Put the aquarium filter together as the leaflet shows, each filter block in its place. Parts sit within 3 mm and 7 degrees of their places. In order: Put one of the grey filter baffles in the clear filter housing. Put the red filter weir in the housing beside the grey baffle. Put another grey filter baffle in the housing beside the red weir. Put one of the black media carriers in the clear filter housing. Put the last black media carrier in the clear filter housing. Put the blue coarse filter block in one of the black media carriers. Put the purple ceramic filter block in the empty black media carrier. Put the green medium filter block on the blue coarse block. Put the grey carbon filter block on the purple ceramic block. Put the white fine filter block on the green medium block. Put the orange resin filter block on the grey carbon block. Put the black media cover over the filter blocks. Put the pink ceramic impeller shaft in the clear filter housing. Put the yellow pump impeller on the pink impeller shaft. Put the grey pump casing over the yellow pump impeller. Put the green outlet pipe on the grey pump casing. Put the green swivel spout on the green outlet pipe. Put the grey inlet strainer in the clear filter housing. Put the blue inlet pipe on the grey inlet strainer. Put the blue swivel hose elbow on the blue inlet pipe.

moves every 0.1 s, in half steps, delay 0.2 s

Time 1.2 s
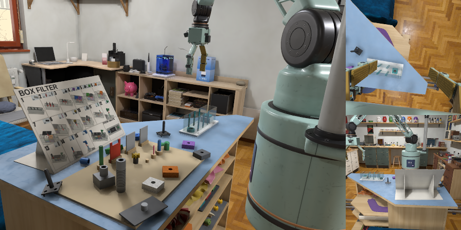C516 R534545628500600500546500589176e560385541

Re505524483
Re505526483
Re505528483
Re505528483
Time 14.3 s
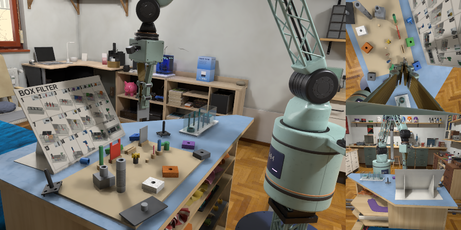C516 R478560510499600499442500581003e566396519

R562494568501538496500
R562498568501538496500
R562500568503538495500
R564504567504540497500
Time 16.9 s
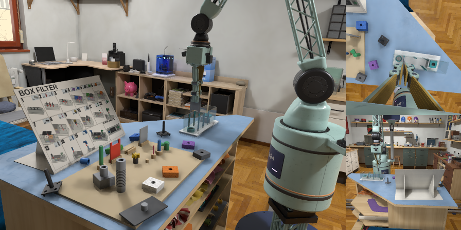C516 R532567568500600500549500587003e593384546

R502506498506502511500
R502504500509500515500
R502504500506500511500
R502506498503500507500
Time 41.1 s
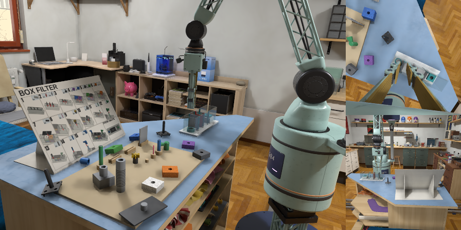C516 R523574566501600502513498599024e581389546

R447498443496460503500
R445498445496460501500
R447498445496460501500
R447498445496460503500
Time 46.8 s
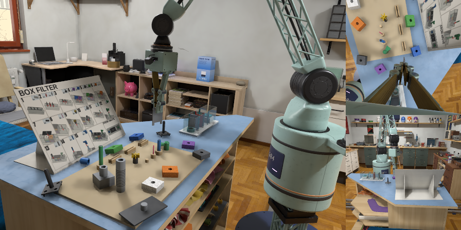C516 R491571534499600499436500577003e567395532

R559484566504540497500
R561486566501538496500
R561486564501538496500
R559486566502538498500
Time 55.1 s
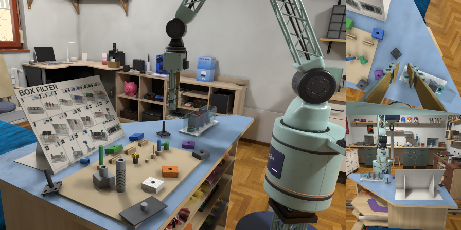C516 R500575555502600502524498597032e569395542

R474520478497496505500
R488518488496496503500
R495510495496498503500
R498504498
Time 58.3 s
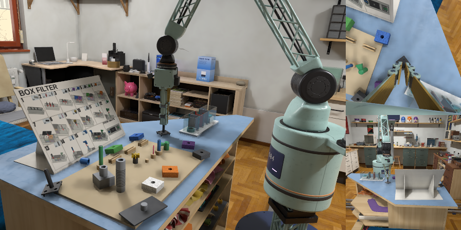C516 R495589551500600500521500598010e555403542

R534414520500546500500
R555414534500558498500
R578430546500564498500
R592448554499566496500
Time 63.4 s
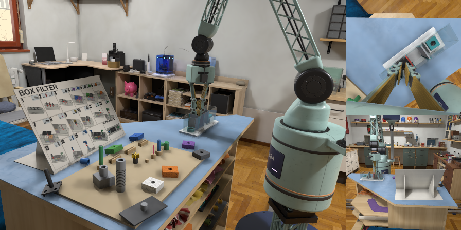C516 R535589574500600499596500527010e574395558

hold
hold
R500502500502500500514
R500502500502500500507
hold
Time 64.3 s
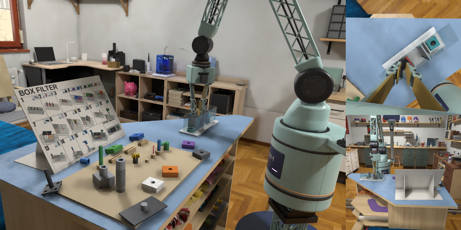C516 R535590574500600500596500527018e573395558

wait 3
R500484500
R500468500
R500450500
R495446495
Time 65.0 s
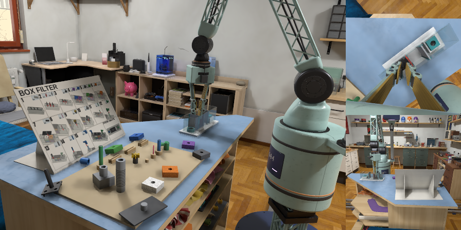C516 R535588574500600500596500527018e577393556

R477448474498496498500
R456460447498492498500
R430476420500490498500
R416484402500488498500
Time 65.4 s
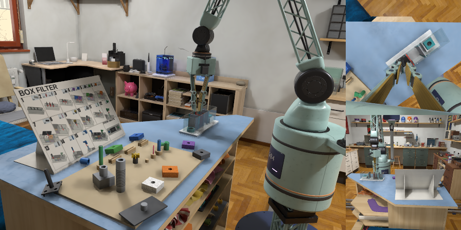C516 R532577571500600500596500529018e584388550

R409490393498488498500
R407494393496486499500
R407496393494486501500
R406496391494486501500
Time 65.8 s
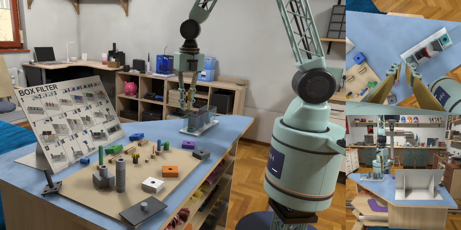C516 R515574552502600502593497536018e576391538

R408496391494486501500
R408496391494486501500
R406496391494484501500
R406496391494484501500
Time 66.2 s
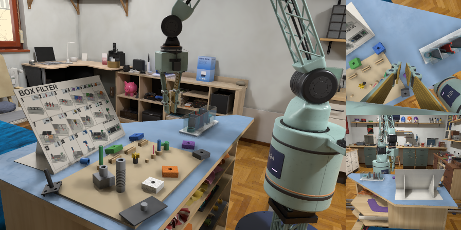C516 R494572527504600502588496547018e565396526

R406496391494486501500
R406496391494486501500
R408496391494484501500
R406496391494484501500
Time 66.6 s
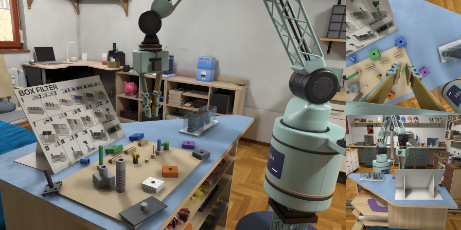C516 R475571505506600502583494556018e554403515

R406498391494486501500
R406498391494486503500
R406498391496486503500
R407496393496484503500
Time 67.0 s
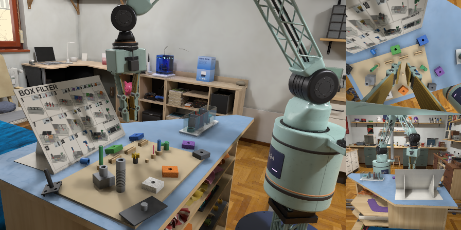C516 R459569486507600501577494563018e543414504

R407498393496484503500
R406498391496486503500
R406498389496486503500
R406498391496486501500
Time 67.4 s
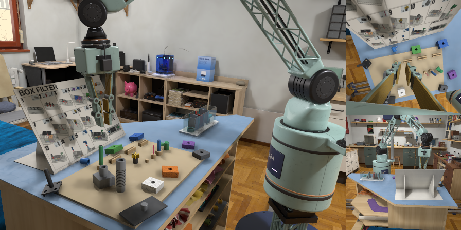C516 R438568462508600502569493572018e531428491

R409500397496488503500
R415502402496488503500
R425504412496490503500
R430508421496490503500
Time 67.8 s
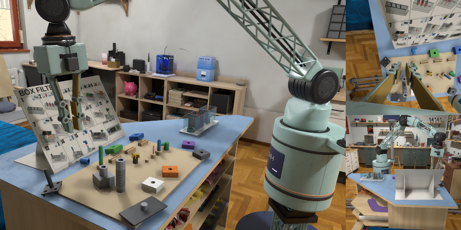C516 R422567443509600502563492577018e519449479

R443518437496492503500
R456522451496494503500
R472524469
R485520483498498502500
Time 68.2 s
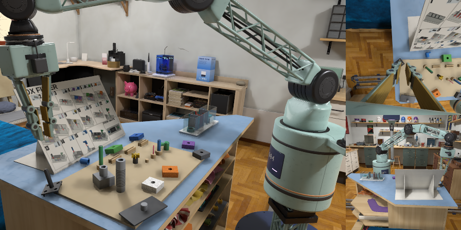C516 R410568429509600502558493581018e510471470

R493514495
hold
R498502502498500502500
R500500500
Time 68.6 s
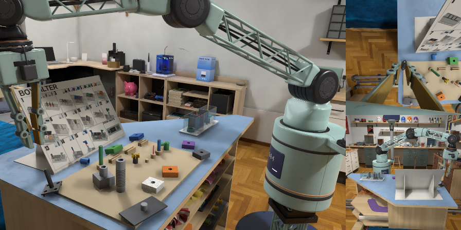C516 R407571425509600502556493582018e508475469

hold
hold
hold
hold
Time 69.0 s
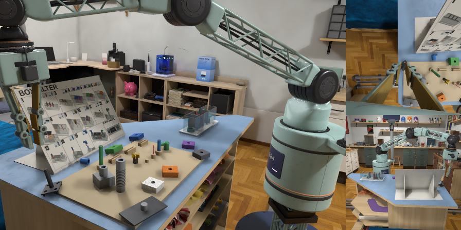C516 R407571425508600501556494582018e508474469

R506510497500500498515
R513522493501500496500
R521538490502498491500
R526544487502498489500
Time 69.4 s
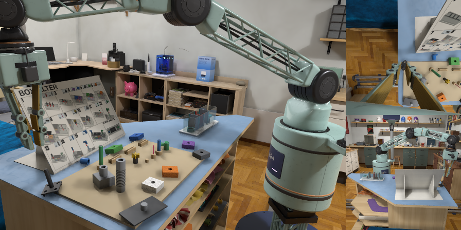C516 R408573425509600501556494582025e508475469

R524550489502498487500
R525548491502500489500
R517544495502500491500
R512538498501500494500
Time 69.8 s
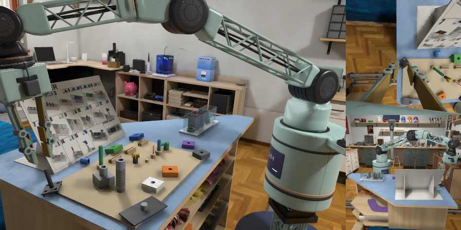C516 R413583423516599503555488583033e506482466

R506534501
R506532501
R506526501
R504518501
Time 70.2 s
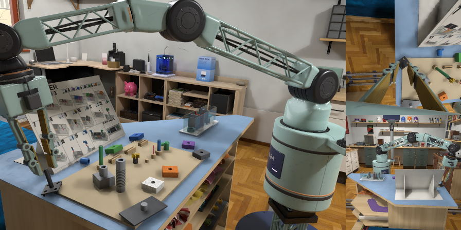C516 R415590423519598504554486583033e505486466

hold
R500502500
hold
hold
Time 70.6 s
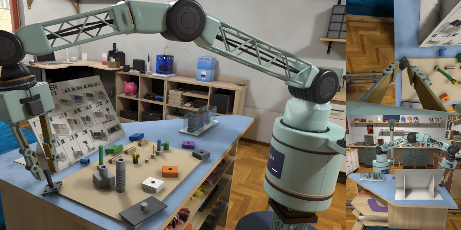C516 R415592423519598504554486583033e505485466

hold
R500498500500500500467
hold
R500500500
hold
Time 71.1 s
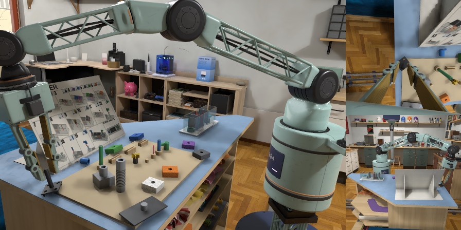C516 R415592423519598504554486583015e505485466

hold
hold
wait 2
R500484500
R502464502
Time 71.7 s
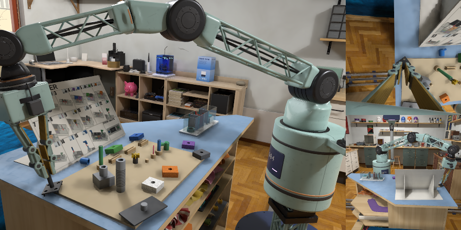C516 R415592423519598504554486583010e505485466

R507436507500496500500
R514422518500492500500
R527422536500490502500
R540436551500492502500
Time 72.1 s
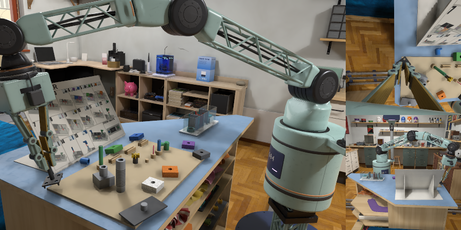C516 R417579425518598504552487585010e508477467

R548446562500492502500
R554452573500490500500
R562460582500488500500
R572466592500486500500
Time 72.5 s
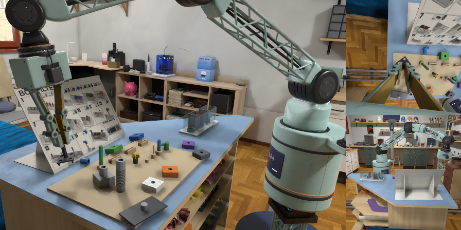C516 R426570436516599504547489588010e518453475

R580470603502484502500
R584476612502484502500
R588482614502484500500
R589486616502484500500
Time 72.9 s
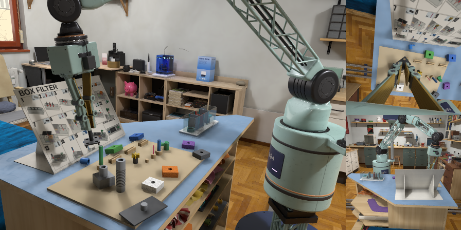C516 R442565457512599505538491592010e532429487

R589488616502482500500
R589492616502482500500
R586496614502482500500
R586498614502484500500
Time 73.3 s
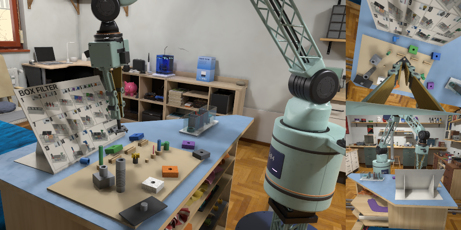C516 R460563481509600505526493596010e547411501

R587496616500484500500
R587496616500482500500
R589498616500482500500
R588498614502482500500
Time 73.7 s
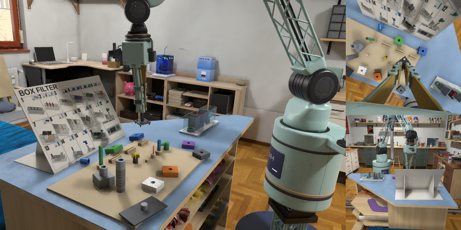C516 R478562504505600504514495599010e561399514

R589498616502484500500
R589498616502484500500
R587498616502482498500
R586498614502482498500
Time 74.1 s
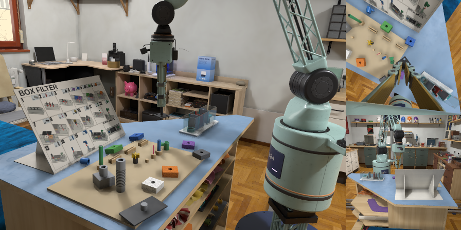C516 R497562527502600503502497600010e575391526

R587498616502484500500
R586498614502484500500
R584498612502484500500
R581500609504486497500
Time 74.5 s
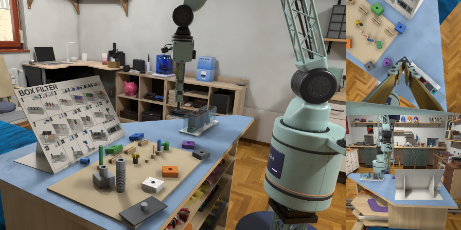C516 R515562551500600500490499599010e588385538

R581500607504486497500
R578500601504488497500
R571504595504488497500
R558510581504490497500
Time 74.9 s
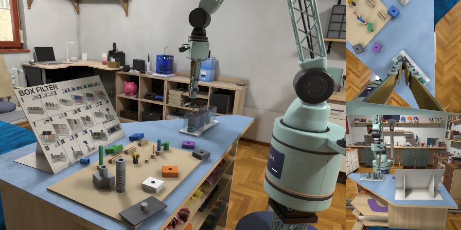C516 R531561572498600499480501598010e599382547

R544516563504492497500
R533522545
R517522525506496497500
R504518511
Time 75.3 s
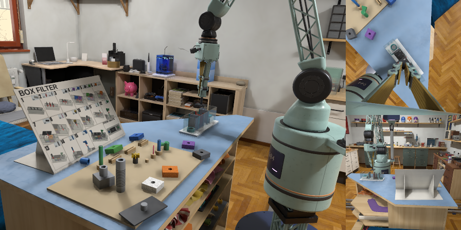C516 R542565586498600498474501597010e602383554

hold
hold
hold
hold
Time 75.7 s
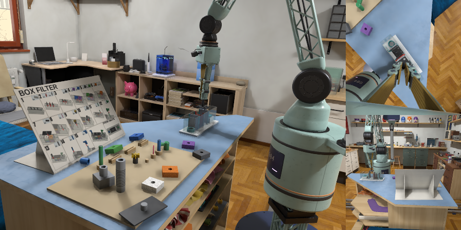C516 R542567587499600500473500596010e599383555

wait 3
R500502500
R500506502498500500500
R498508502
R498510502498498500500
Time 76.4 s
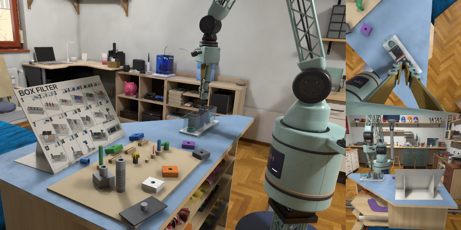C516 R542567587499600500473500596010e599384555

R500510500
R500510502500500500500
R500510500
R500512500
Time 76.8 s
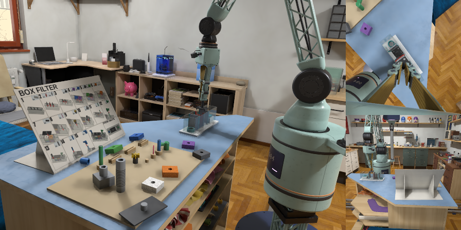C516 R542569587499600499472501596010e597385557

R500512500
R500510500
R500510500
R500510500
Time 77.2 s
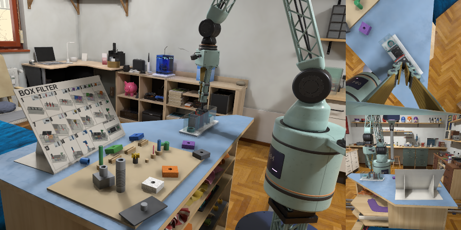C516 R542572588499600499473501596010e595386558

R500510500
R500510500
R500508500
hold
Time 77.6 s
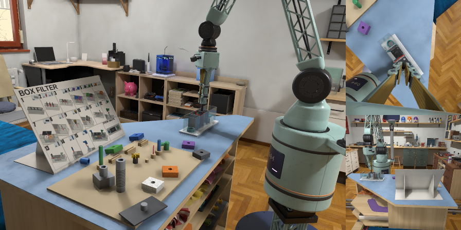C516 R542574588499600499473501596010e593386559

hold
R500512500
R500524500
R500532500
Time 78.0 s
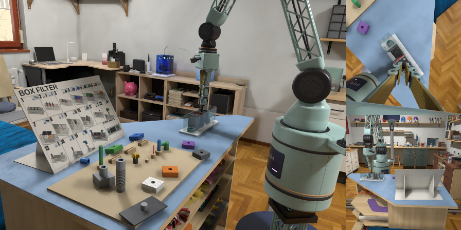C516 R542575587499600499473501596010e592387560

R500528500
R500530500
R500532500
R500530500
